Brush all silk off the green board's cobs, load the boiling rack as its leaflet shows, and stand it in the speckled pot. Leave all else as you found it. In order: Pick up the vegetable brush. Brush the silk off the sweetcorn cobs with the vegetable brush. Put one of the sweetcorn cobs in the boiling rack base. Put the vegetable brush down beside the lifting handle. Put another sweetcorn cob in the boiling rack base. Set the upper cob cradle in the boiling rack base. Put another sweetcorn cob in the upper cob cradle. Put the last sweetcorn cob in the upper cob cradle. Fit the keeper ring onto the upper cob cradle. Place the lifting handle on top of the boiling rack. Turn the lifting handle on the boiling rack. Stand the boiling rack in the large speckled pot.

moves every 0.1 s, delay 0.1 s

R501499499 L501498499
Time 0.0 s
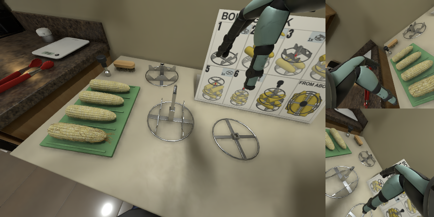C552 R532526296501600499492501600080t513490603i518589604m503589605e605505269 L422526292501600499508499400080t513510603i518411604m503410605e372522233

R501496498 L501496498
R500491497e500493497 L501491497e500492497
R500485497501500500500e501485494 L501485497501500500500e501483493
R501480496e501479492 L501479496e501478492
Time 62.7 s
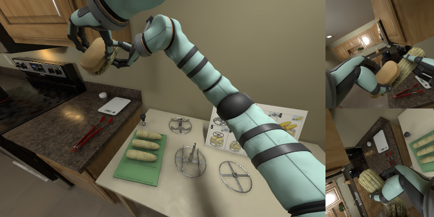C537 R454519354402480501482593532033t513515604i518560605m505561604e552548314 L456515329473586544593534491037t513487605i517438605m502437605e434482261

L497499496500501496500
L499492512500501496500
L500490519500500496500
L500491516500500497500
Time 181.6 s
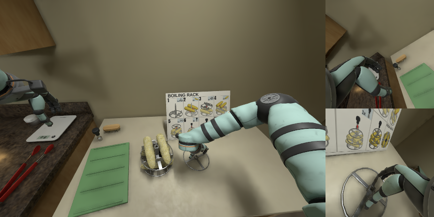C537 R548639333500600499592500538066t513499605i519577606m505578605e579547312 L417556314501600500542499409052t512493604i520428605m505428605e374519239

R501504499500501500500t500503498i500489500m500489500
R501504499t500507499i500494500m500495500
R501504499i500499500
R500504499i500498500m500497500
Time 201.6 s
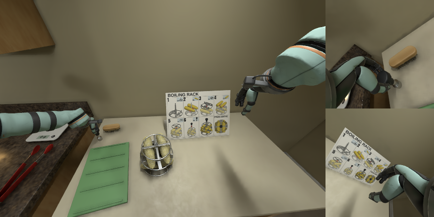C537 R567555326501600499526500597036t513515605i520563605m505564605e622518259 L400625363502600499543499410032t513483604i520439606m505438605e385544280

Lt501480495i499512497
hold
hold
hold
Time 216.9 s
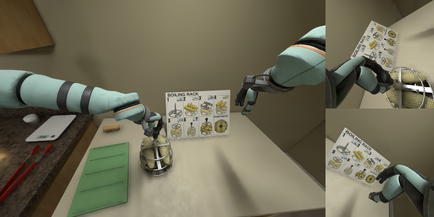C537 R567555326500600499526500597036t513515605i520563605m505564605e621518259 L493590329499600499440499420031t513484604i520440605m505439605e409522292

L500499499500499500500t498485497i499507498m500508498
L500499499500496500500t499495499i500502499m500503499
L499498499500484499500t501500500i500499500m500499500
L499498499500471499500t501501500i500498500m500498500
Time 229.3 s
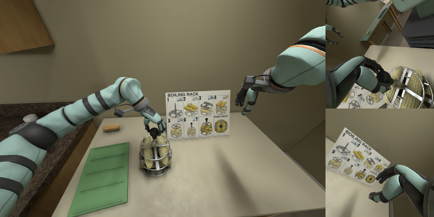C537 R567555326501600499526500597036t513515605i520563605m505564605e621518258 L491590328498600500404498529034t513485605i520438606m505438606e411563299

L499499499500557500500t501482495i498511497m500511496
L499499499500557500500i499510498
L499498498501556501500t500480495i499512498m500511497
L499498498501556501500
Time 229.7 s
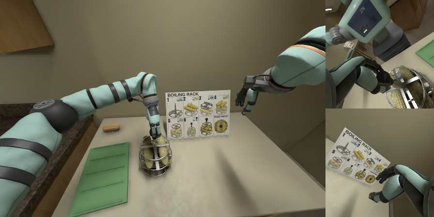C537 R567555326501600499526500597036t513515605i520563605m505564605e621518258 L490590328500600501471499596031t514484604i520440605m505439605e429549304

L498498498501556501500
L498499498501557501500
L499499498501557501500
L499499498501557501500
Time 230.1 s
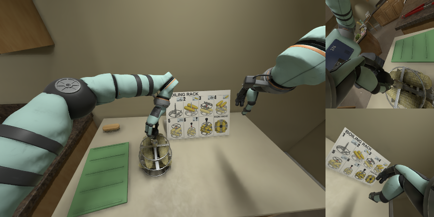C537 R567555326501600499526500597036t513515605i520563605m505564605e621518258 L489590329501600501554499584031t514484605i521441605m505440605e449533302

L498499498501557501500
L498499498501557501500e500481493
L499499498501557501500e490483495
L499499498501557500500
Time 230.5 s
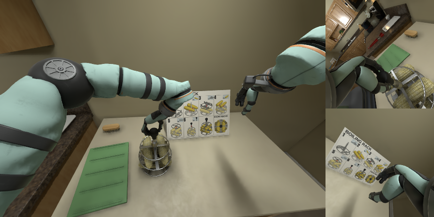C537 R567555326500600499526501597036t513515605i520563605m505564605e621518258 L489590329501600500599499514031t514484605i521441605m505440605e453523298

L499499498501557500500
L499499498500558500500
L499499498500558500500t498479494i498510497
L499499498500557499500e457498497
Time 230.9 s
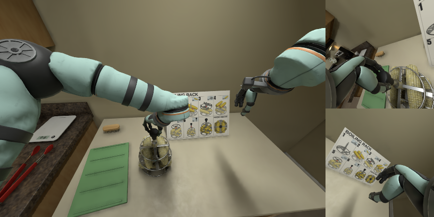C537 R567556327500600499526500597036t513515605i520563605m505564605e621518259 L490591330501600499574499433031t515484605i521441605m505440605e444516296

L499499498500557499500e451505497
L499499498500557499500e449510496
L499499498500557499500e448514494
L498499497500557499500e451518492
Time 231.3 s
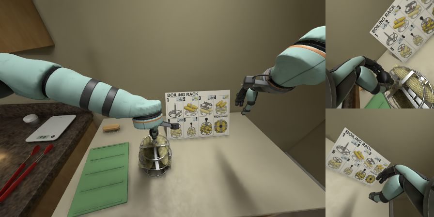C537 R567555326500600500526500597036t513515605i520563605m505564605e621518259 L491591330499600498497498400031t514484604i520441605m504440605e424516294

L498498497500553499500t498480495m501509497
L498498498500533499500
hold
L500498498500502499500
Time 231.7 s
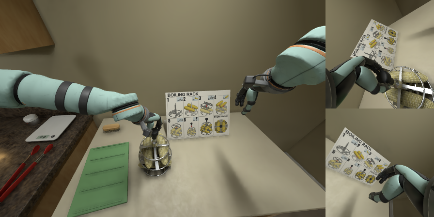C537 R567555326500600499526500597036t513515605i520563605m505564605e621518258 L491590329499600499440498420031t514484604i520440605m505440605e409522291

hold
Lt499485497i499508498m500508498
L499498499500499499500t500495499i500502499m500503499
L499499499500496499500t501500500i500499500m500499500
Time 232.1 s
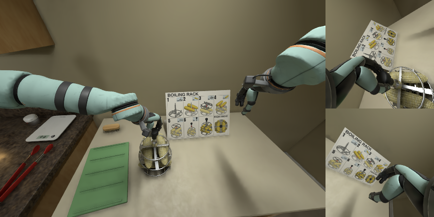C537 R567555326500600499526500597036t513515605i520563605m505564605e621518258 L491590329499600499440498420031t512484604i521441605m505440605e409522291

L500499498500485500500t501501500i500498500
L500499498500471500500t501501500i500497500m500498500
L500499499500457500500t501502500i500497500m500498500
L500499499500448500500t501505500i500494500m500494500
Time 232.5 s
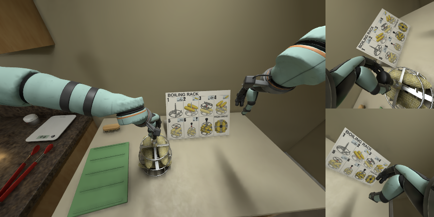C537 R567555326501600499526500597036t513515605i520563605m505564605e621518258 L492591329500600498469498405036t513486604i521438605m505437605e413520292

L500499499501444500500t500508500i499491500m500490500
L499498499501444501500t500506500m500492500
L498498499500444501500
L498499498500443500500m500499500
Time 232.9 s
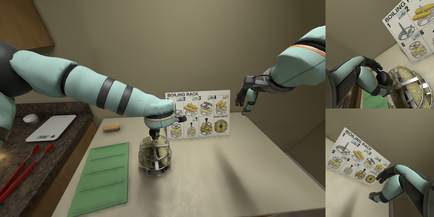C537 R567555326500600499526500597036t513515605i520563605m505564605e621518259 L491590330502600499551498414051t513493604i520430605m505429605e432515295

L498499498500443500500
L498499498500444501500
L499499498499444501500t499500500e527519506
L499499498499444500500
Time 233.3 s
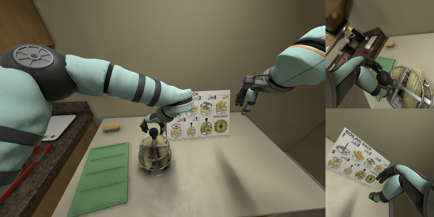C537 R567555326501600499526500597036t513515605i520563605m505564605e621518259 L490590330502600501599498484052t513494604i520429605m505428605e449518297

L498499498500444500500
L498499498500445500500
L499499498500445500500
L499499498500445500500
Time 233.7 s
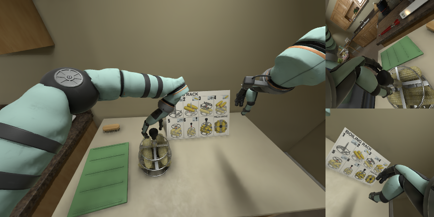C537 R567556326500600499526500597036t513515605i520563605m505564605e621518259 L490591329501600502575498566052t512494604i520429605m505428605e453527300

L499499498499445499500
L499499498499445499500e462536510
L498500498500445500500
L498500499500444500500
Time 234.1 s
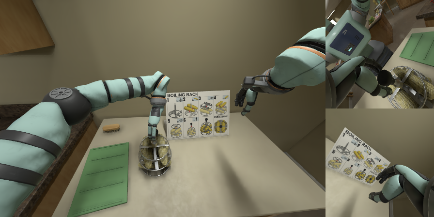C537 R567556326500600499526500597036t513515605i520563605m505564605e621518258 L490591328500600501510499599052t512494604i520429605m505428605e442540304

L499499499500444499500
L500499498501444498500
L500499499501444499500
L500498499500444499500
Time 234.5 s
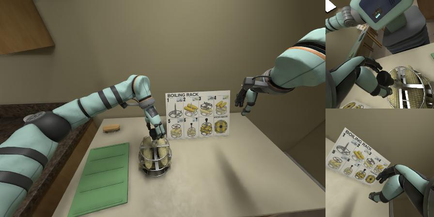C537 R567556326500600499526500597036t513515605i520563605m505564605e621518258 L491592328498600501423498564052t512494604i520429605m505428605e421557303

L500498499501444498500
L500498499502444498500e474522486
L500497499501444499500e482515489
L500497499501448499500e491507494
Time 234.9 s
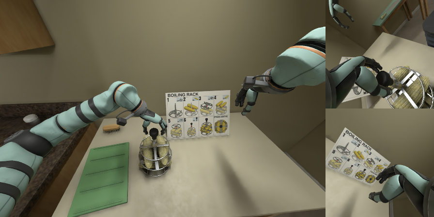C537 R567555326500600499526500597036t513515605i520563605m505564605e621518258 L491591328498600499402498482052t512494604i520429605m505428605e407568296

L501496499501468498500e497502498
hold
L500498499501499500500
hold
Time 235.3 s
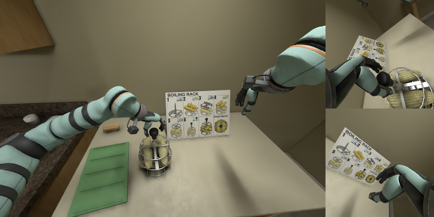C537 R567555326500600499526500597036t513515605i520563605m505564605e621518259 L492590329500600499416499446052t512494604i520429605m505428605e405569295

L499499499
Lt500497500i500503500m500503500
L499498498500501500500t500491500i500509500m500508500
L499498498500505500500t500488500i500513500m500512500
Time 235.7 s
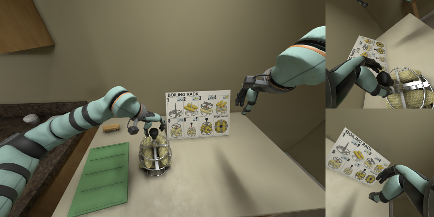C537 R567555326500600499526500597036t513515605i520563605m505564605e621518258 L492591328500600499416499446050t512493604i520430605m505429605e405569295

L498499499500516500500t500488500i500512500m500512500
L498499499500529500500t501500500i500499500m500500499
L499499499500543500500t500495499i500499500m500500499
L499500500500553501500t500487497i499503499m500504498
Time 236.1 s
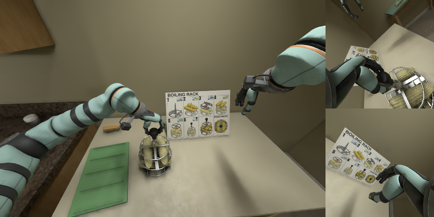C537 R567555326500600500526500597036t513515605i520563605m505564605e621518259 L491591328499600499403499476035t514486605i520438605m505437605e405569295

L499499500500556500500t500481496i499507499m500508498
L500498499500556499500t500483496
L501498498500557500500t499481495i499511498m500511497
L501498498501557500500
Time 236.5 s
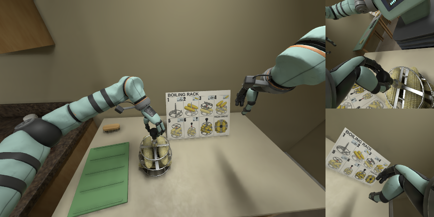C537 R567555326501600499526500597036t513515605i520563605m505564605e622518258 L490591328499600500412499548032t515483604i520439605m505438605e415561300

L501498498500557500500
L500498498500557500500t499480495
L500498498501556500500
L500498498501557501500
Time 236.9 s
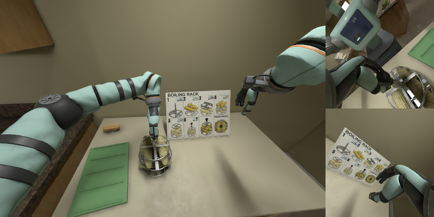C537 R567555326501600499526500597036t513515605i520563605m505564605e621518258 L490591328501600501492499600031t515484604i520440605m506439605e434545304

L500498498501557501500
L500498498501557501500
L500498498501557501500
L500498498500557501500
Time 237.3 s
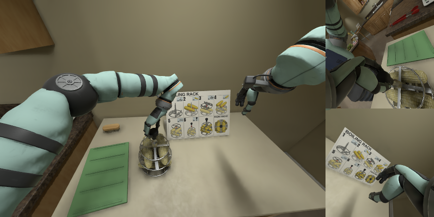C537 R567555326501600499526500597036t513515605i520563605m505564605e621518258 L489591329502600501571498571031t515484604i520440605m506439605e451531301

L500498498500557501500e501480492
L500498498501557501500e491482494
L499498498501557500500e484483495
L499498498500556500500e477485496
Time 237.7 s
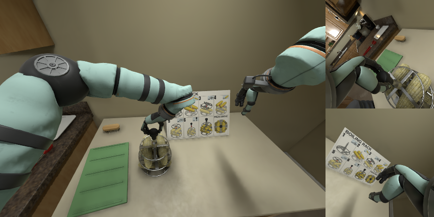C537 R567555326500600499526500597036t513515605i520563605m505564605e621518258 L490591330501600501600499492031t515483604i520440605m506439605e452521297

L499498498500557500500
L499499498500557500500
L499499498500557500500
L499498499500557500500
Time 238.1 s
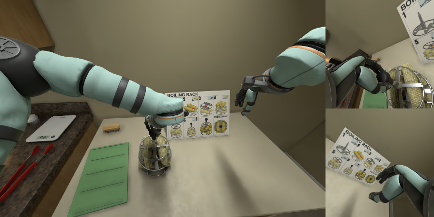C537 R567556326500600499526500597036t513515605i520563605m505564605e621518259 L490591330501600499558499418031t515483604i520440605m506439605e439515296

L499499499500556500500
L499499499500557499500t498480495i499509498e447517495
L499499499500557499500
L498499499500553499500
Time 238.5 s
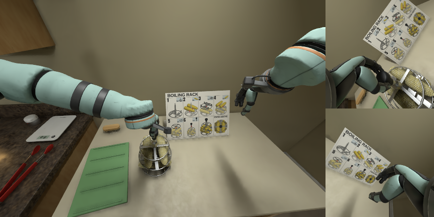C537 R567556327500600500526500597036t513515605i520563605m505564605e621518259 L491591330500600498475498403031t514483604i520440605m506439605e419518294

L498498499501533499500
L499498500
hold
hold
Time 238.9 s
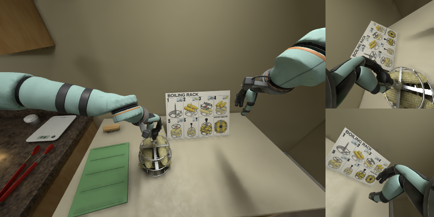C537 R567556327500600499526500597036t513515605i520563605m505564605e621518259 L491591329500600499440499420031t514483604i520440605m506439605e408523292

L499499500500499500500t499485496i499506498m500507498
L499499499499496500500t500495499i500502499m500502499
L498499499499485500500t500501500i500499500m500499500
L498498499500472500500t500501500i500499500m500499500
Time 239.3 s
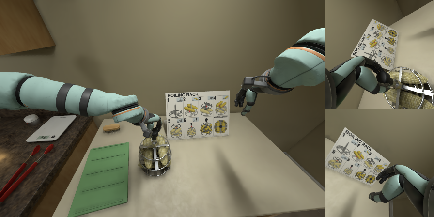C537 R567556327500600499526500597036t513515605i520563605m505564605e621518259 L491591329500600498445498417032t513484604i520440605m506438605e409523292

L498498499500460500500t500502500i500498500m500499500
L499499499500451500500t500502500i500498500m500498500
L499499499500447501500t500505500i500494500m500494500
L499498498500447501500t500508500i499490500m500491500
